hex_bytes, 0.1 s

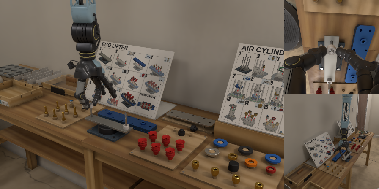R -206 492 1183, 0 100 0, 58 0 82, 18, tips 0 -22 176, 30 108 170, 0 19 178, -30 108 170. Base. Camera 1381, 0 36 93, 100 1 0

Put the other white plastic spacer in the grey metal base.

7F4800821800800800FA7800800800800800800800800800800800800800800800
